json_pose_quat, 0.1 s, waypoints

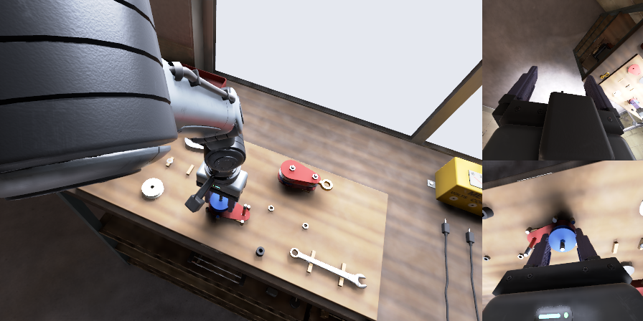R 204 -649 52, 0 0 -100, 42 91 0, 48. L 527 -7 349, 0 0 -100, 0 -100 0, 94. Camera -86 -631 632, 57 -10 -82, -5 -99 9
{"right": {"position": [0.204, -0.649, 0.052], "rotation": [0.001, 0.216, 0.976, 0.000], "gripper": 0.048}, "left": {"position": [0.527, -0.007, 0.349], "rotation": [0.000, 1.000, 0.000, 0.000], "gripper": 0.094}}

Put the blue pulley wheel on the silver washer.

{"right": {"position": [0.203, -0.649, 0.044], "gripper": 0.040}, "left": {"rotation": [0.000, 1.000, -0.001, 0.000]}}
